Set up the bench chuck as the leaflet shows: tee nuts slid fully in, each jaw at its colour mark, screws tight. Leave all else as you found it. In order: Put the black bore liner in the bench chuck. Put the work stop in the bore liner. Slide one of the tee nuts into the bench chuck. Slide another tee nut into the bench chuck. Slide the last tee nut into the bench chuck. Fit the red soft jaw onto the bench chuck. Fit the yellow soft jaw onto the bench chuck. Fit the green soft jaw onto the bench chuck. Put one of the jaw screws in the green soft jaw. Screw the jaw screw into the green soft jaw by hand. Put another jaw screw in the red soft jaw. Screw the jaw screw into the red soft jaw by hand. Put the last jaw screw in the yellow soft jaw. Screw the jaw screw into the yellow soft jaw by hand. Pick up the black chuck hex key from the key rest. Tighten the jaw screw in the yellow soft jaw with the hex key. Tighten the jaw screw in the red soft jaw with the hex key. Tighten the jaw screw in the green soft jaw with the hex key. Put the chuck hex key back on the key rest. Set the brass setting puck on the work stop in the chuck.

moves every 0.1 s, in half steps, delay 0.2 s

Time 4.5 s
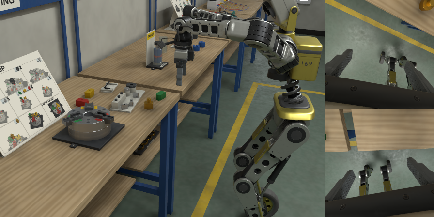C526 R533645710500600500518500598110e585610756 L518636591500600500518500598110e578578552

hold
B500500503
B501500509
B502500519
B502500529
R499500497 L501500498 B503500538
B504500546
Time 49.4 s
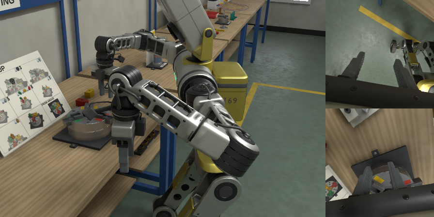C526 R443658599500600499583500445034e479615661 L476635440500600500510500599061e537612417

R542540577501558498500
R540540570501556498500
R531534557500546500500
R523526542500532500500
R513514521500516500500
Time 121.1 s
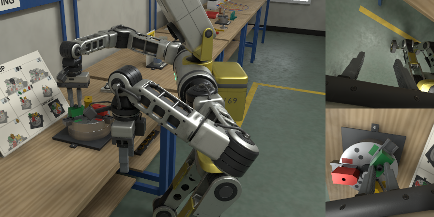C526 R417654564501600500400501501019e454602625 L476635440500600500510500599061e537612417

R500500500500392500500
R500500500500380500500
R500500500500378500500
R500500500500380500500
R500500500499380502500e501500503
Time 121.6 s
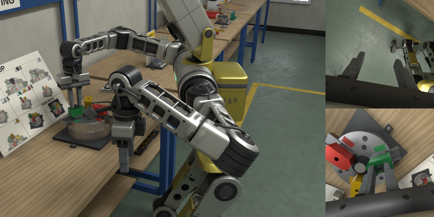C526 R417654564501600500422501437019e454604625 L476635440500600500510500599061e537612417

R500500500499378502500
R500500500500380500500
R500500500500380500500
R500500500500380500500
R500500500500380500500
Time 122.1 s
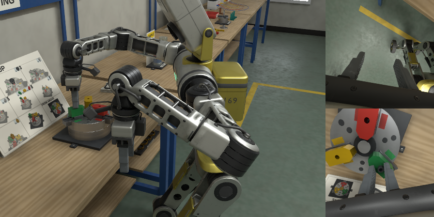C526 R417654564500600500523500403019e454605625 L476635440500600500510500599061e537612417

R500500500500378500500
R500500500500378500500
R500500500500380500500
R500500500500380500500
R500500500500380500500
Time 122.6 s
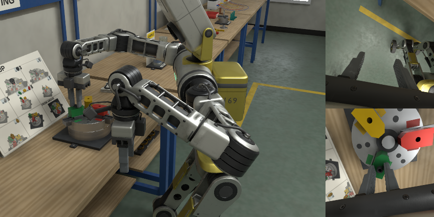C526 R417654564500600500598500478019e453607625 L476635440500600500510500599061e537612417

R500500500500380500500
R500500500500378500500
R500500500500378500500
R500500500500380500500
R500500500500380500500
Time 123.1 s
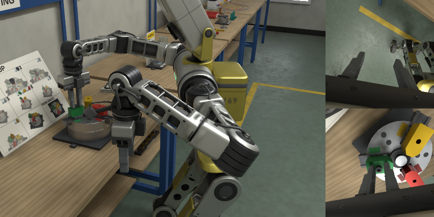C526 R417654564500600500562500578019e453609625 L476635440500600500510500599061e537612417

R500500500500380500500e499494497
R500500500500380500500
R500498500500406500481
R500500500500452500500
hold
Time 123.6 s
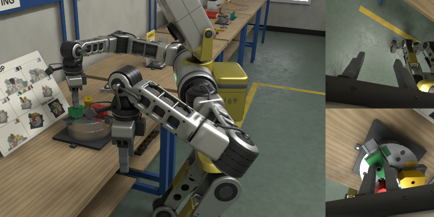C526 R417654564500600499457501590019e453609625 L476635440500600500510500599061e536612417

hold
R500500500500528500500
R500500500500576500500
R500502500500608500500
R499502502500618500500
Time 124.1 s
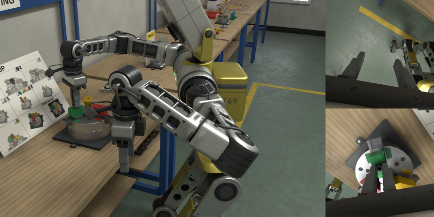C526 R417654564500600499445501583012e453609625 L476635440500600500510500599061e536612417

R499502502500620500500
R499502502500622500500
R499502502501622498500
R499502502501622498500
R501502503500620500500
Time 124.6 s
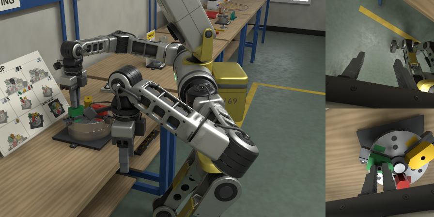C526 R417654563500600499546501589012e453608625 L476635440500600500510500599061e536612417

R501502503502620501500
R499502504502622501500e502488501
R501502506501622498500
R501502506500620500500
R502502504501620498500
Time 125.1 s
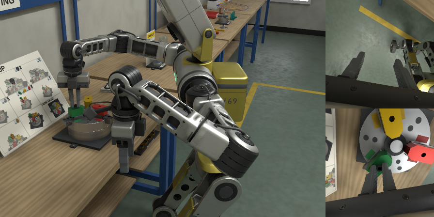C526 R417654563499600500600501496012e453607625 L476635439500600500510500599061e537612417

R502502504501622498500
R504502505501622498500
R504502505501620498500
R504502505501620498500
R503502502501620498500
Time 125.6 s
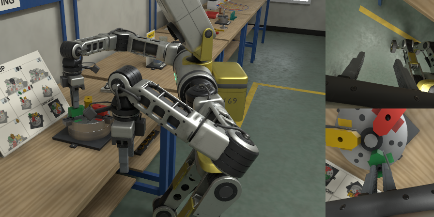C526 R416654563499600499540500408012e454606625 L476635440500600500510500599061e537612417

R503502502502620497500
R503502502502620497500e501486496
R503502502501622498500
R504502501501622498500
R503502499501620498500
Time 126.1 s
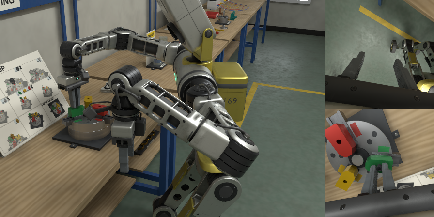C526 R416654564500600500435500424012e454604625 L476635440500600500510500599061e537612417

R503502499501592498500
R502500501500546500500
hold
hold
R500500500501500498514
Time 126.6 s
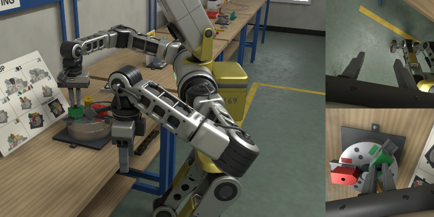C526 R417654564500600500400500501012e454602625 L476635440500600500510500599061e537612417

R500500500501500498507
hold
hold
R500500500500492500500
R500500500500450500500
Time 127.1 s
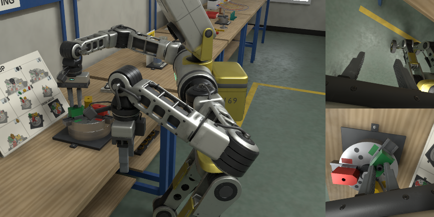C526 R417654564500600500400500502019e454602625 L476635440500600500510500599061e537612417

R500500500500406500500
R500500500500384500500
R500500500500380500500
R500500500500378500500
R500500500500378500500
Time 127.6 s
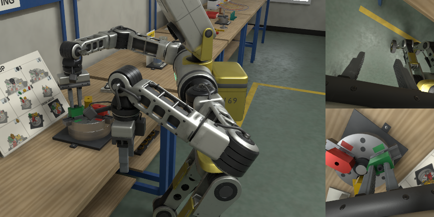C526 R417654564500600500415501447019e454603625 L476635440500600500510500599061e537612417

R500500500500380500500
R500500500500380500500
R500500500500380500500
R500500500500380500500
R500500500500378500500e502498504
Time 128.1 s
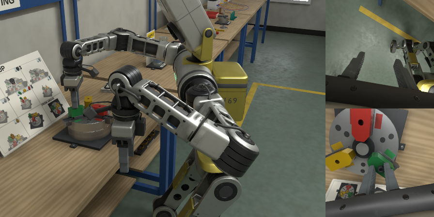C526 R417654564500600501511501401019e454605625 L476635440500600500510500599061e537612417

R500500500498378499500
R500500500500380500500
R500502500500380500500
R500500500500380500500
R500500500500380500500
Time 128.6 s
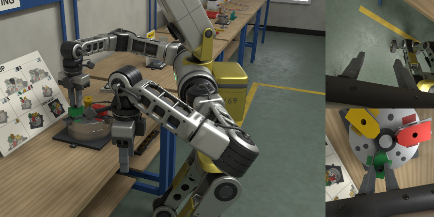C526 R417654564500600500594500467019e454606625 L476635440500600500510500599061e537612417

R500500500500380500500
R500500500500378500500
R498500499500378500500
R500500500500380500500
R500500500500380500500
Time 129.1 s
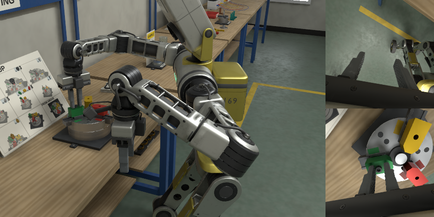C526 R417654564500600500570501571019e453608626 L476635440500600500510500599061e537612417

R500500500500380500500
R500500500500380500500
R500500500500386500481
R500500500500428500500
R500500500500474500500
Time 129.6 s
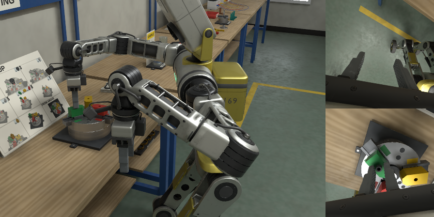C526 R417654564500600499467501594019e453610625 L476635440500600500510500599061e537612417

hold
R500500500500508500500
R500500500500550500500e500494500
R500500500500596500500
R500500500500616500500
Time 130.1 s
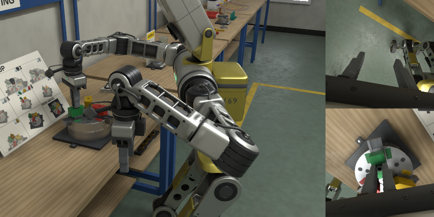C526 R417654564500600499441501580012e453610625 L476635440500600500510500599061e537612417

R500500500500620500500
R499500502500620500500
R499500502500620500500
R499502502500622500500e502490501
R501502503500622500500
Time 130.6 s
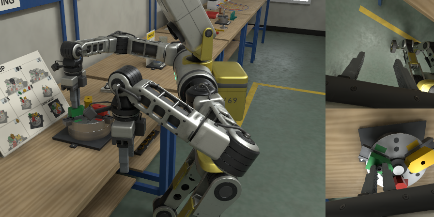C526 R417654563500600499536501593012e453609625 L476635440500600500510500599061e537611417

R501500503501622498500
R499500504501620498500
R499500504503620499500
R501500506502622501500
R501500506502622501500
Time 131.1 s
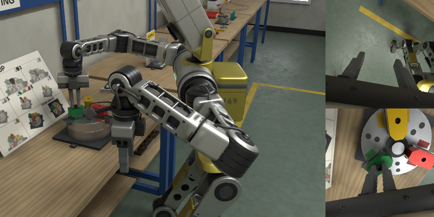C526 R417654563500600499600500508012e453607625 L476635439500600500510500599061e537612417

R501500506501620498500
R502500504501620498500
R502500504503622499500
R504500505503622499500e503484502
R502502504501620498500
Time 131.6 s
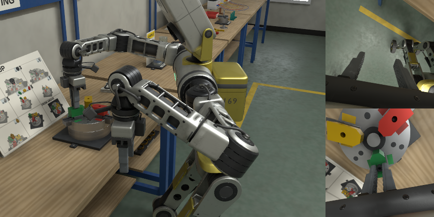C526 R416654563500600499551500414012e454606625 L476635440500600500510500599061e536612417

R503502502501620498500
R503502502501620498500
R503502502501620498500
R503502502501622498500
R502502501501622498500
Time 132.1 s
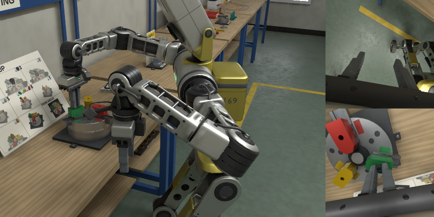C526 R417654563500600500444500417012e454604625 L476635440500600500510500599061e537612417

R502502501501612498500
R502500501501570498500
R502500501501526498500
hold
hold
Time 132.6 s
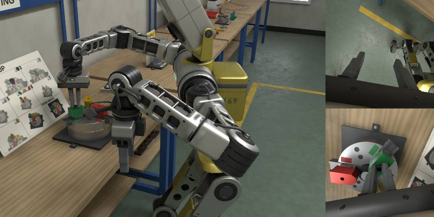C526 R417654564500600500400500500012e454602625 L476635440500600500510500599061e537612417

R502500501500500500514
R502500501500500500507
R500500500
hold
R500500500500492500500
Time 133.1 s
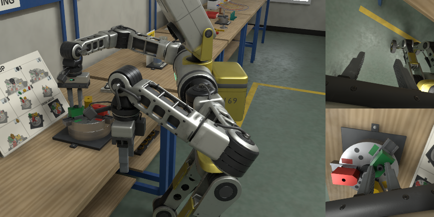C526 R417654564500600500400500502019e454602625 L476635440500600500510500599061e537612417

R500500500500454500500
R500500500500412500500
R498500499500392500500
R500500500500390500500
R500500500500390500500
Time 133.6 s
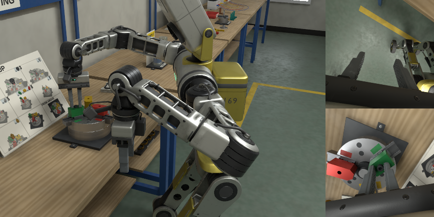C526 R417655564501600500405501469019e454603625 L476635440500600500510500599061e537612417

R500500500500388500500
R500500500499388502500
R500500500499390502500
R500500500500390500500
R500500500500388500500e500498500
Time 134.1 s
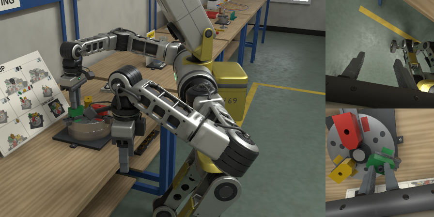C526 R417655564500600500478500402019e454605625 L476635440500600500510500599061e537612417

R500500500500388500500
R500500500500390500500
R500500500500390500500
R500500500500388500500
R500500500500388500500
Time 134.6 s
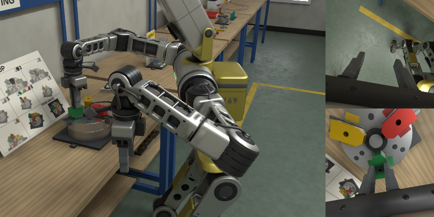C526 R417654564500600500572500431019e454606625 L476635440500600500510500599061e537612417

R500500500500390500500
R500500500500390500500
R500500500500388500500
R500500500500388500500
R500500500500390500500
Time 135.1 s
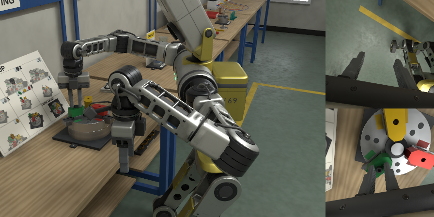C526 R417654564500600500596500527019e453608626 L476635440500600500510500599061e537612417

R500500500500390500500
R500500500500388500500
R500500500500388500500
R500500500500396500481
R500500500500434500500
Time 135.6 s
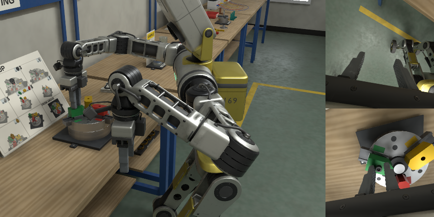C526 R417654564500600500526501596019e453609626 L476635440500600500510500599061e537612417

hold
hold
R500500500500508500500
R500500500500546500500e502490501
R500500500500588500500
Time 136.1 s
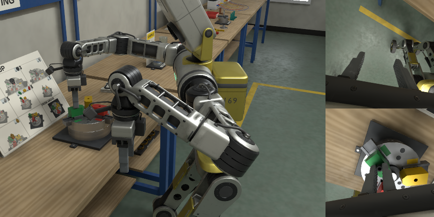C526 R417654564500600499477501597012e453610625 L476635440500600500510500599061e537612417

R499500502500608500500
R499500502500610500500
R499500502500610500500
R499500502500612500500
R501500503500612500500
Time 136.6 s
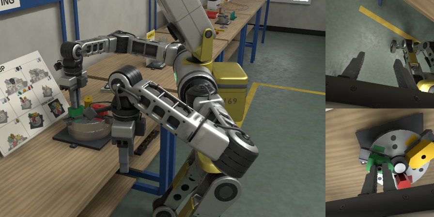C526 R417654563500600499549501587012e453608625 L476635440500600500510500599061e536612417

R501500503500612500500
R499500504502612501500
R501500506503612499500
R501500506501610498500
R501500506501610498500
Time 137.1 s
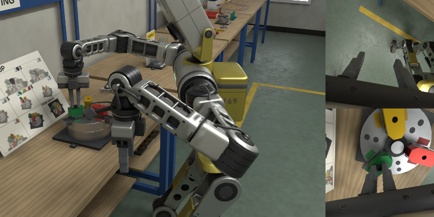C526 R417654563499600499600501503012e453608625 L476635440500600500510500599061e536612417

R502500504503612499500
R504500505503612499500e502488501
R504500505501612498500
R504500505501612498500
R505500503501610498500
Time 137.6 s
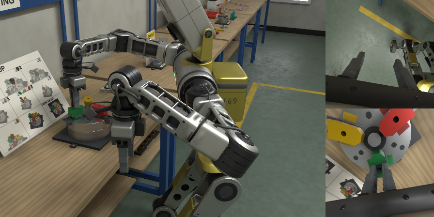C526 R416654563499600500554500416012e453606625 L476635440500600500510500599061e537612417

R505500503501610498500
R505500503501612498500
R505500503501612498500
R504500501501610498500
R504500501501610498500
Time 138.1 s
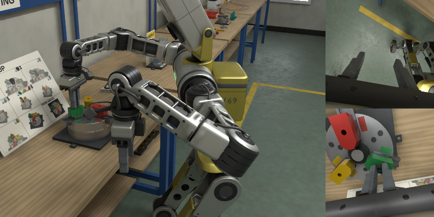C526 R416654563500600500455500411012e454605625 L476635440500600500510500599061e537612417

R504500501501612498500e503486499
R504500501501604498500
R502500501500566500500
R502500501500524500500
hold
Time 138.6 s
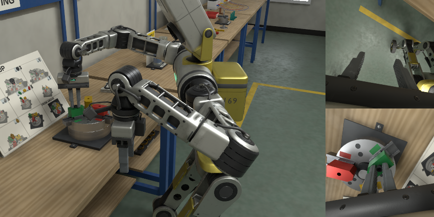C526 R417655564500600500400500490013e454602625 L476635440500600500510500599061e537612417

hold
R502500501501500498515
hold
hold
hold
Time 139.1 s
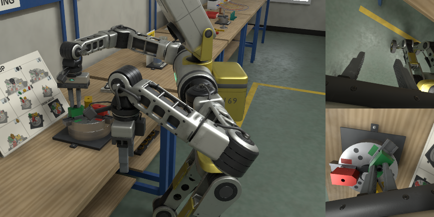C526 R417655564500600500400500502026e454602625 L476635440500600500510500599061e537612417

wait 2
R503486507500494500500
R508474517500486500505
R518474541499468502500
R529480565498450499500
R534488586498434499500
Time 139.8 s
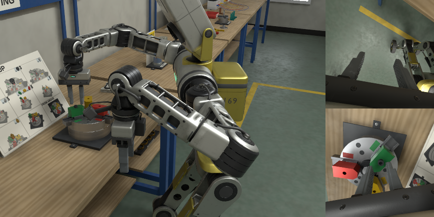C526 R418651566500600501400500494027e455601627 L476635440500600500510500599061e537612417

R537496595500426500500
R541502600502424501500
R542502598501422498500
R541508597501422498500
R540518594501424498500
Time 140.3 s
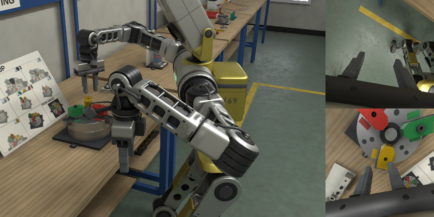C526 R428649590499600500424500435032e466603648 L476635440500600500510500599061e537612417

R539530593500426500500
R539540593500428500500
R538544591500428500500
R538546591501428498500
R536546589501428498500
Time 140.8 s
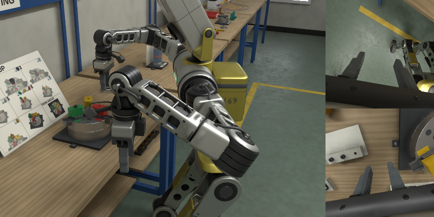C526 R439656616500600500483500401032e487610666 L476635440500600500510500599061e537612417

R536544587500430500500
R531538572500442500500
R524528554502456501500
R512514529502474501500
R505504511
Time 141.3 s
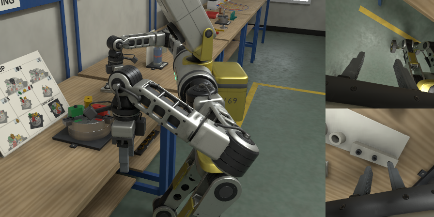C526 R448668637500600500541500409032e509615675 L476635440500600500510500599061e537612417

hold
hold
R498508499498502499490
R497516498
R498524499
R501528498
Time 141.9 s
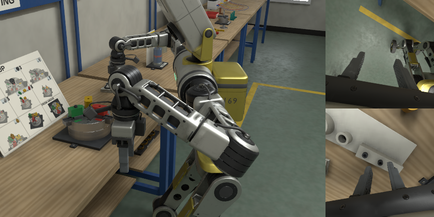C526 R449669640500600500548500412030e512615675 L476635440500600500510500599061e537612417

R501528498
R498524499
hold
R500504500
hold
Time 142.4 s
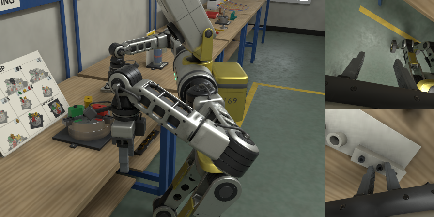C526 R449676640500600500547500412022e512616675 L476635440500600500510500599061e537612417

R502500501500500500478
hold
hold
hold
hold
